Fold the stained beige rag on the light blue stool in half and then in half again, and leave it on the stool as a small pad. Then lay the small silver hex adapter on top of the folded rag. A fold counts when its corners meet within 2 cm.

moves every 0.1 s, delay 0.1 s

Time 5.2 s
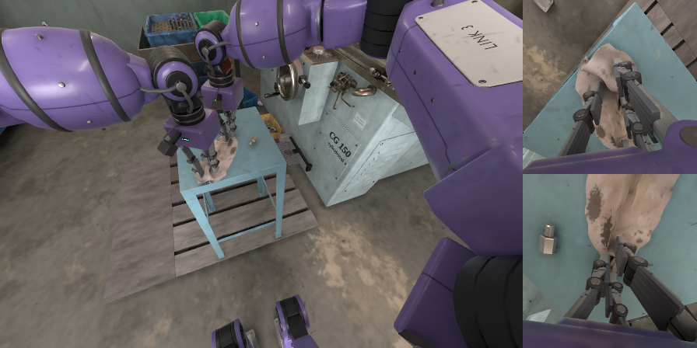C554 R471597365499600500404499526002e548516334 L460596328500600500404500526012e392524280

L499503500500500500492
L500503500500500500494
hold
L500501500500500500495
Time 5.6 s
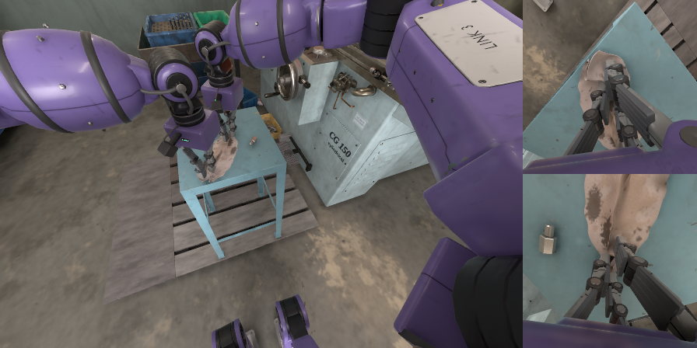C554 R471597365500600500404500526002e547516334 L460597328500600500404500526002e392524280

R502492501e500491499 L502494499
R505477500 L504483498499500500500
R510468498500500498500 L509476496499500497500
R515471495499500496500 L515477494498500493500e499491498
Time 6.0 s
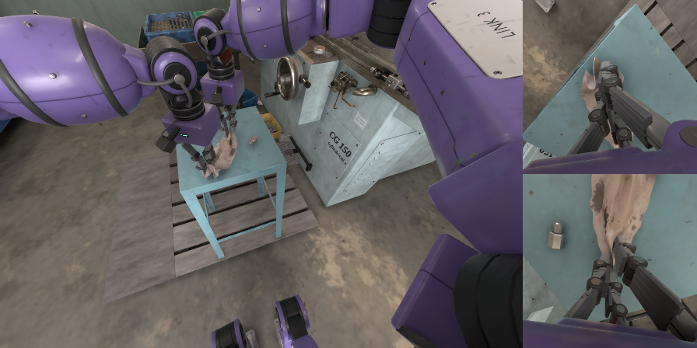C554 R474589365501600500404501527001e550510333 L462590327502600500404502526000e392521279

R517480494498500495500 L517482493497500491500e499493498
R516487494498500495500 L516487494497500491500
R511492496499500496500 L511492496498500493500
R505496498
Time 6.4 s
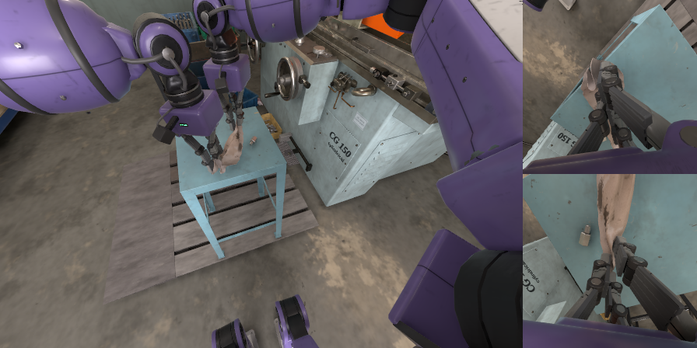C554 R480582362507600498404508526001e553506332 L469584324514599496405515526000e391520279

hold
hold
hold
R499501500
R497501500499500498500 L498501499498500495500
